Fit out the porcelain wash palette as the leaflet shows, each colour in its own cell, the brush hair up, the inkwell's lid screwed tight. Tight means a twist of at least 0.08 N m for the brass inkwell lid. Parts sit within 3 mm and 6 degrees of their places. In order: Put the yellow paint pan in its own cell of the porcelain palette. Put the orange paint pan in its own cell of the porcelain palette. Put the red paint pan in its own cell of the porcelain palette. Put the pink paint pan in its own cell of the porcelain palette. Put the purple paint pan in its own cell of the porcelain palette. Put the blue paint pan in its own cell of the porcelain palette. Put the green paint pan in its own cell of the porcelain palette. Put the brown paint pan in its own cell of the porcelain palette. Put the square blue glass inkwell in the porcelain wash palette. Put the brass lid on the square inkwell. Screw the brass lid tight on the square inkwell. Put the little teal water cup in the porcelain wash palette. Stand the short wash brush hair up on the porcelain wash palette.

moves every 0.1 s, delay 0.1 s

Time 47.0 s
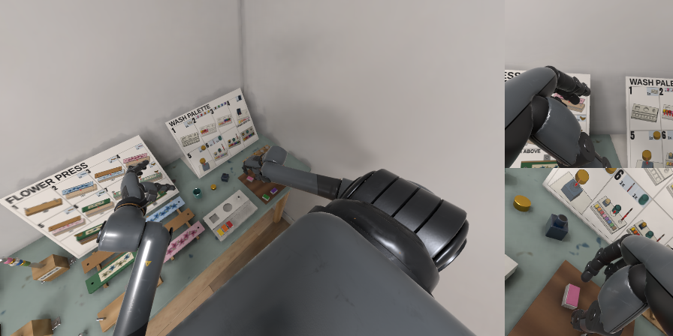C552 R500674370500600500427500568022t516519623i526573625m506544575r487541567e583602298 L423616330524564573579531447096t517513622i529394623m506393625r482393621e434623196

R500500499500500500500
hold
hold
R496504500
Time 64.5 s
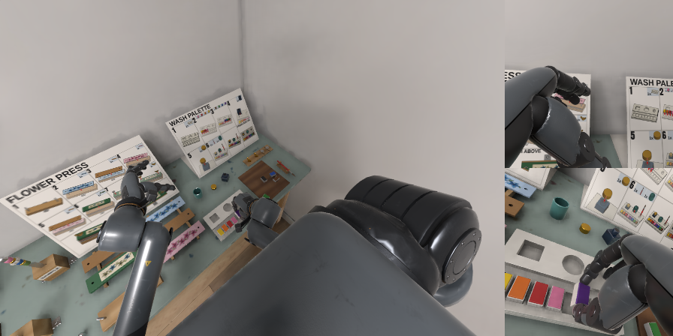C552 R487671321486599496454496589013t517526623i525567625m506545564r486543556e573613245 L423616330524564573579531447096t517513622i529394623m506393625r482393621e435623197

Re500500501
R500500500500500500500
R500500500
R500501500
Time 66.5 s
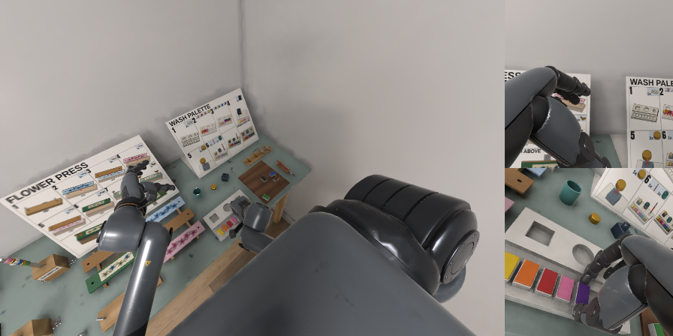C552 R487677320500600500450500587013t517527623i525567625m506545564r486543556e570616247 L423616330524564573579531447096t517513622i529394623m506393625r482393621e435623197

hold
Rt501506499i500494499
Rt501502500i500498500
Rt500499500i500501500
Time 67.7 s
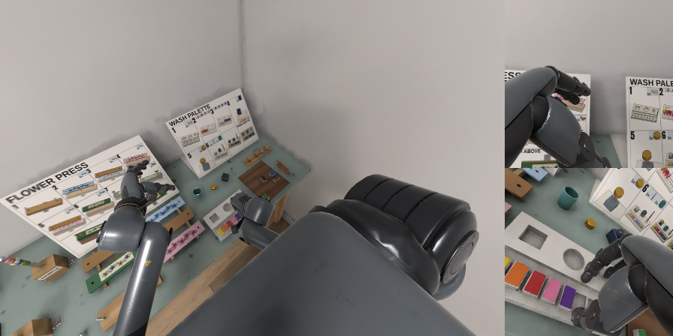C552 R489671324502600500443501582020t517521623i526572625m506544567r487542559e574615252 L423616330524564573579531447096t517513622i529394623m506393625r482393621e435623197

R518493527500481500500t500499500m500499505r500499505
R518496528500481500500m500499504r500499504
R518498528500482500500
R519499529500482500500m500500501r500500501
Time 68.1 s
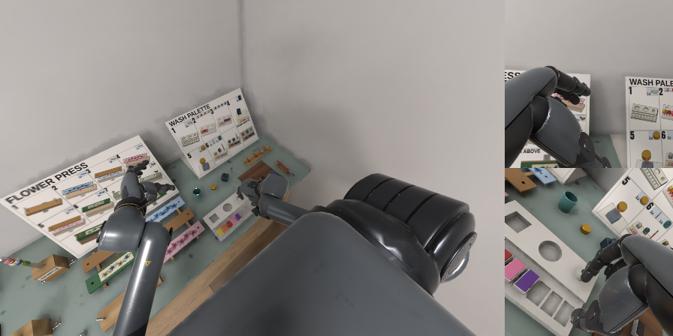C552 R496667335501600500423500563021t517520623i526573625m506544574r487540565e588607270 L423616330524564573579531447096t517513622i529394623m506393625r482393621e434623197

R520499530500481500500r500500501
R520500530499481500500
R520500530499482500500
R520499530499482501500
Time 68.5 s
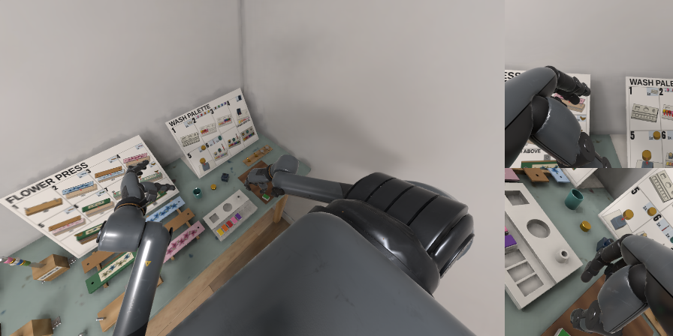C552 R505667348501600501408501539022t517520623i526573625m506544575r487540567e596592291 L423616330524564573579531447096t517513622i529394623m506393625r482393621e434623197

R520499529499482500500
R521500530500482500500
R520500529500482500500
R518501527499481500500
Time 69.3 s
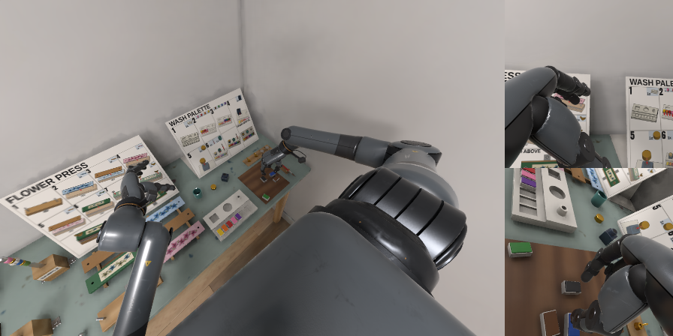C552 R522669373500600500401500485022t517520623i526573625m506544575r487540567e589581314 L423616330524564573579531447096t517513622i529394623m506393625r482393621e434623197

R509510514500489500500
R505506507
hold
hold
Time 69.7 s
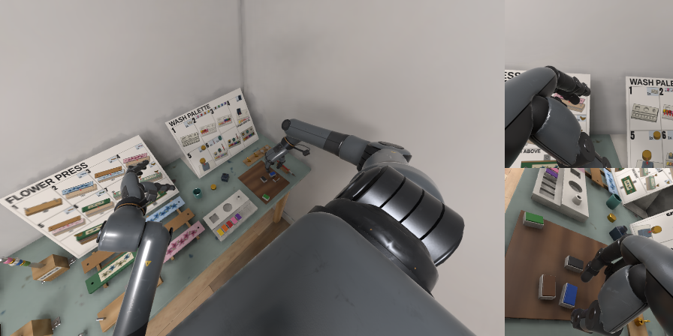C552 R526673379499600500405499469022t517520623i526573625m506544575r487540567e581586318 L423616330524564573579531447096t517513622i529394623m506393625r482393621e434623196

hold
R499504496500499500500
R498507493
R499509494
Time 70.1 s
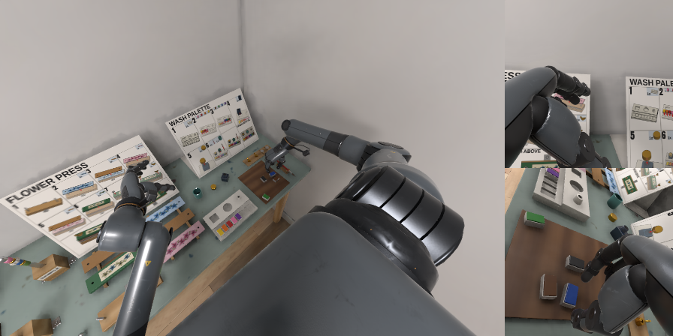C552 R526674378500600500405500468022t517520623i526573625m506544575r487540567e581586318 L423616330524564573579531447096t517513622i529394623m506393625r482393621e434623197

R500509497
R500509499
R500508500
R500505500
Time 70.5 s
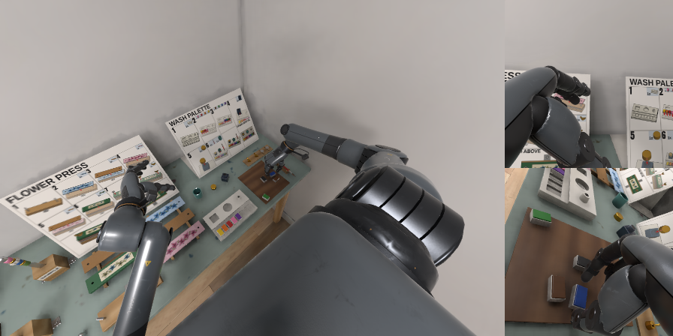C552 R526678377500600500405500468022t517520623i526573625m506544575r487540567e580588318 L423616330524564573579531447096t517513622i529394623m506393625r482393621e434623197

hold
hold
hold
Rt500504500i500496500
hold
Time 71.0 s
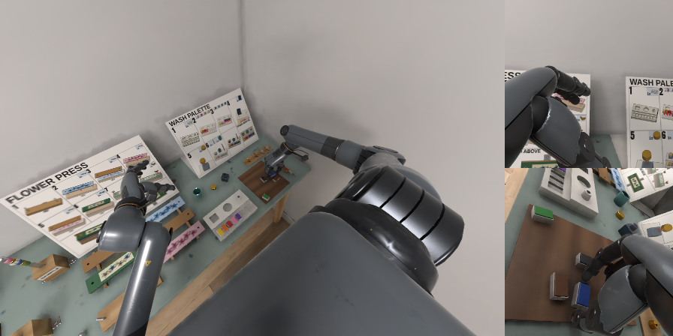C552 R526679377500600500405500468022t517520623i526573625m506544575r487540567e579589318 L423616330524564573579531447096t517513622i529394623m506393625r482393621e434623197

Rt500504500i500496500
R500500500t500503500i500496500
Rt500503500i500496500
Rt500503500i500496500
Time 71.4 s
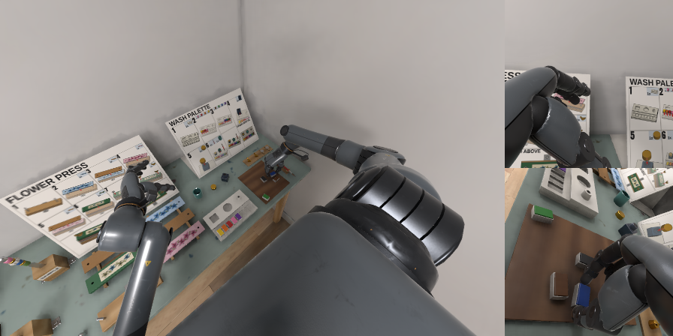C552 R526679377500600500405500468015t517524623i525568625m506544575r487540567e579589318 L423616330524564573579531447096t517513622i529394623m506393625r482393621e434623197

Rt500501500i500498500
Rt501505499i500495498m500500498r500500498
Rt501509498i499491497m500500497r500500497
Rt501510498
R499498500t501510498i499491498m500500497r500500497
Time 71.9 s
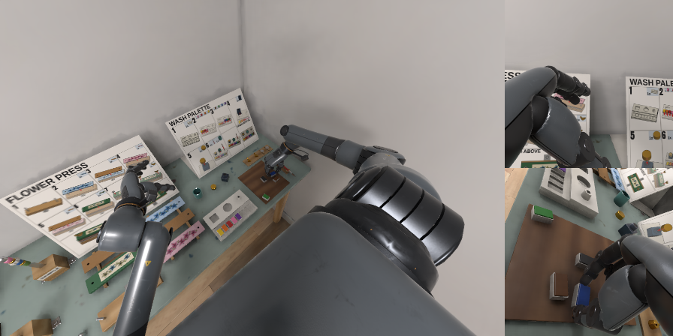C552 R526679377500600500405500468013t517525623i525566624m506544572r487540565e579589318 L423616330524564573579531447096t517513622i529394623m506393625r482393621e434623197

R498489498500501500500m500500497r500500497
R497479495500504500500m500500497
R494477488499510500500t502510498m500500497r500500497
R489480482498515501500
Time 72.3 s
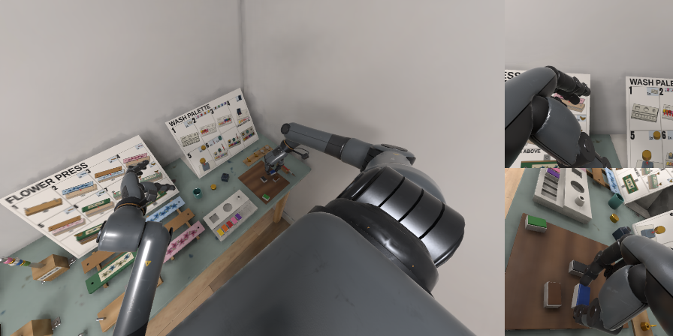C552 R525673375500600500404500473013t516526623i525566625m506544569r487540561e583586316 L423616330524564573579531447096t517513622i529394623m506393625r482393621e434623196

R486485478498518502500m500500497r500500497e523481488
R484489476498519502500
R485495476498518502500
R485498477498518502500m500501497r500501498
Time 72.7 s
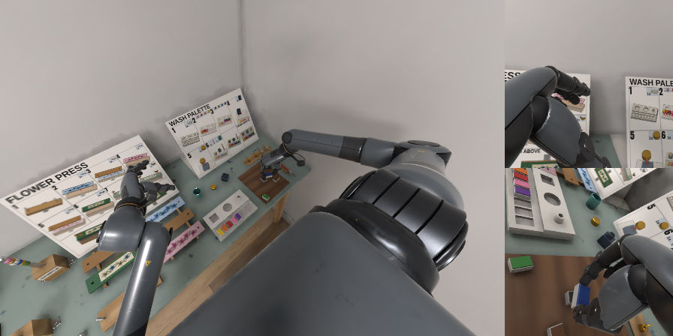C552 R519667366498600498400498499012t516526623i525566625m506544566r487540558e592578312 L423616330524564573579531447096t517513622i529394623m506393625r482393621e434623197

R485499476498518502500
R484500475499518502500
R483500473498518502500r500502499e509507482
R481500472498518502500e508528467
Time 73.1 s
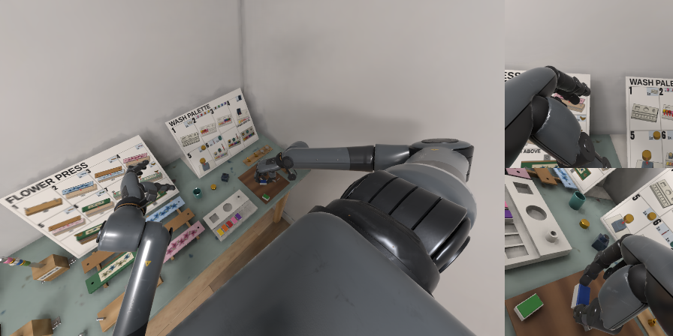C552 R513667357495600497403496523013t516526623i525566625m506545563r487541557e597573308 L423616330524564573579531447096t517513622i529394623m506393625r482393621e434623197

R482500473499519502500
R484500475499519502500
R484501476499519501500
R484501476499518501500t502510498i499490497
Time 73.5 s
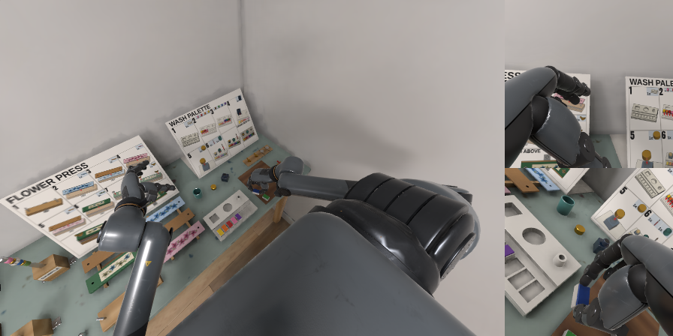C552 R504667344491599496414495552013t516526623i525566625m506545563r486543556e599589290 L423616330524564573579531447096t517513622i529394623m506393625r482393621e434623197

R484501476499518501500
R485502477498518501500
R484504475498518501500
R483506474499517501500
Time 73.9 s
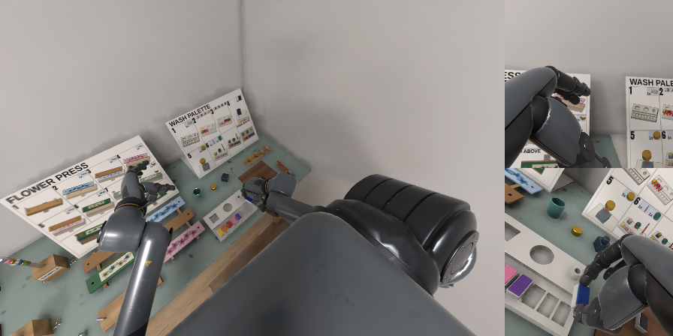C552 R497668334488599496432495573012t516526623i525566625m506545563r486543556e590605268 L423616330524564573579531447096t517513622i529394623m506393625r482393621e434623197

R486508478499516501500
R489509484499513501500
R493510490500508500500
R495511493500503500500
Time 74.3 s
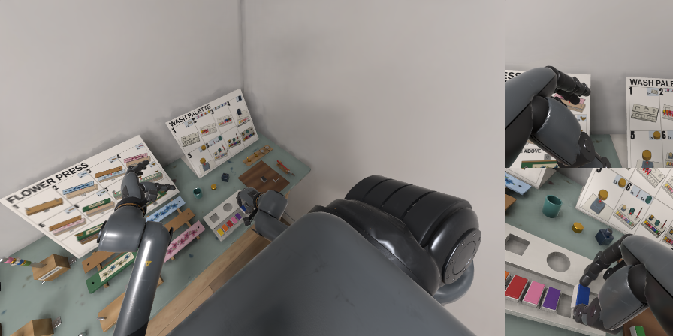C552 R491671326486599497450495586012t516526623i525566625m506545563r486543556e577612249 L423616330524564573579531447096t517513622i529394623m506393625r482393621e435623197

R498507497
R500502499500500500500
hold
R500500500
hold
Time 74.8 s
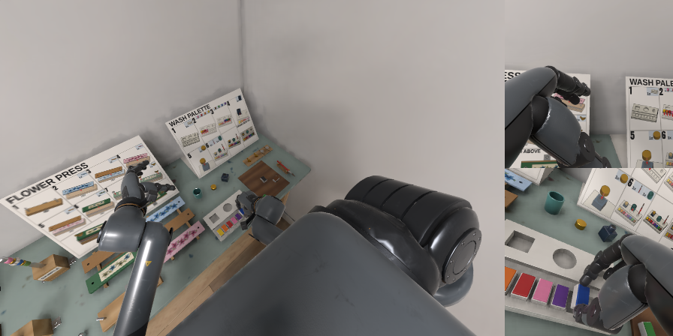C552 R491673324486599497451495587012t516526623i525566625m506545563r486543556e574613245 L423616330524564573579531447096t517513622i529394623m506393625r482393621e434623197

R499502501501501499500
R499504500501502498500
R499505500
R500505500500500499500
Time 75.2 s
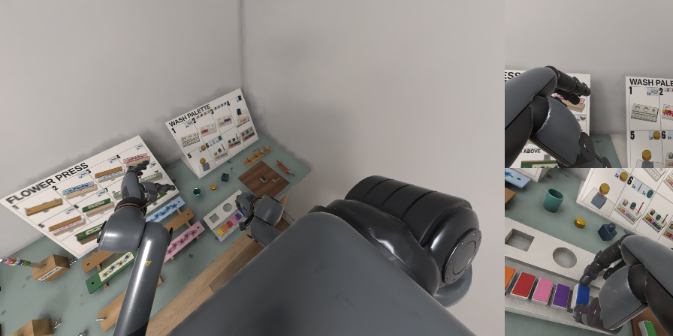C552 R490674324488599498452495588012t516526623i525566625m506545563r486543556e572613244 L423616330524564573579531447096t517513622i529394623m506393625r482393621e434623197

R500504500
R500503500
R501501500
R502500500
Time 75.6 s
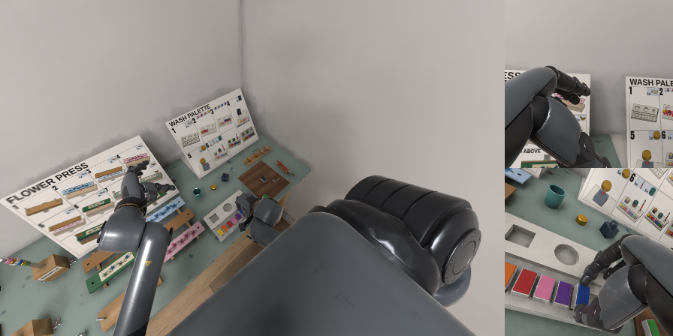C552 R490676325488599498452496588012t516526623i525566625m506545563r486543556e571614244 L423616330524564573579531447096t517513622i529394623m506393625r482393621e434623197

hold
R502501500500500499500
R501501500501500497500
R499501500501500495500
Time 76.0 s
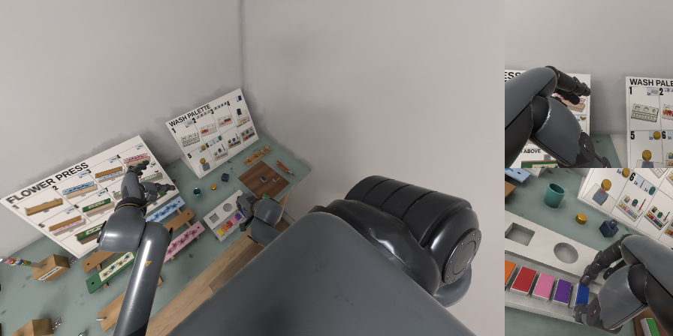C552 R491676325489599499452496588012t517526623i525566625m506545563r486543556e572613244 L423616330524564573579531447096t517513622i529394623m506393625r482393621e435623197

R498502499501500494500e496504504
R498502500502500494500e499504507
R498502500502500494500e500503509
R499502500501500494500
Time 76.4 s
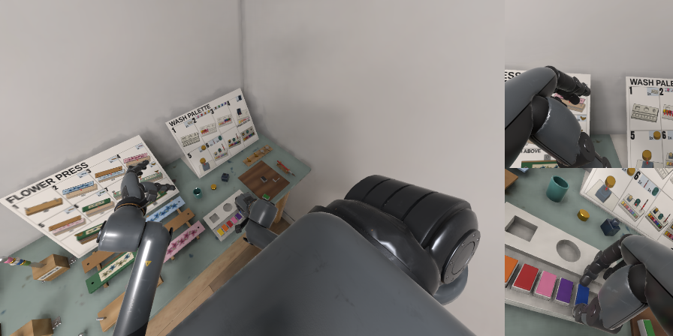C552 R491676325498600501452498588012t517527623i525565624m506545563r486543556e570615246 L423616330524564573579531447096t517513622i529394623m506393625r482393621e435623197

Re500502506
hold
hold
hold
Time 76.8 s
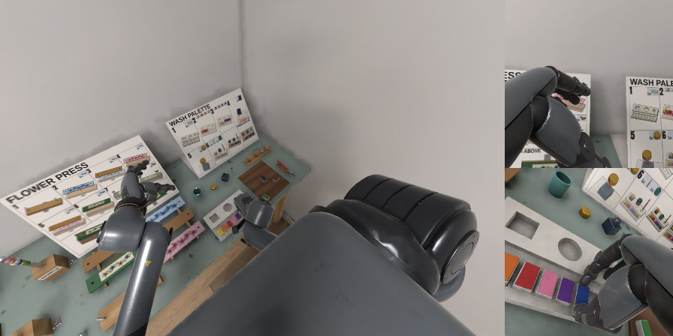C552 R490677324502600501452500588012t517527623i525565624m506545563r486543556e570615248 L423616330524564573579531447096t517513622i529394623m506393625r482393621e435623197

Rt501505499i499495499
Rt500499500i500499500
Ri500501500
R500500500t500498500i500502500
R500498500t500498500i500502500
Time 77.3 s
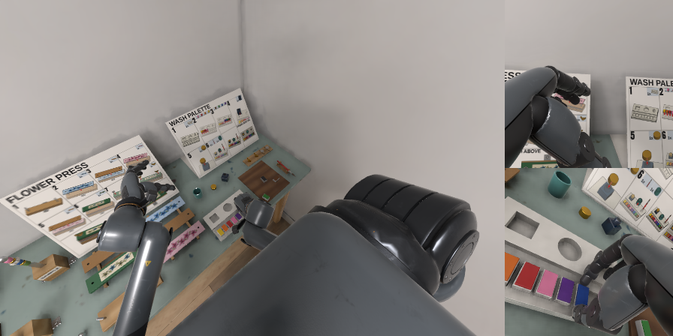C552 R490677325502600501452500588014t517525623i525567625m506545563r486543556e570615248 L423616330524564573579531447096t517513622i529394623m506393625r482393621e435623197

R500495500t500497500i500503500
R502489502t500495500i500504500m500499504r500498504
R506483504500499500500i500504500m500500506r500497506
R517481512500496500500m500501507r500498507
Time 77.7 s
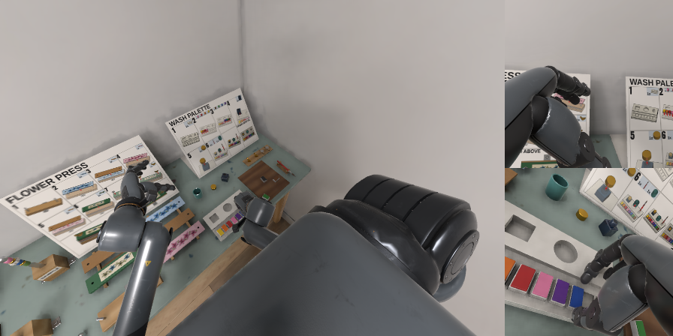C552 R491673325502600501452500588019t517521623i526571625m506544565r487542558e571615248 L423616330524564573579531447096t517513622i529394623m506393625r482393621e434623197

R529483521500494500500i500502500m500500506r500499506
R536489526499493501500m500500505r500500505
R539497528499492501500m500499504
R538504528499492501500
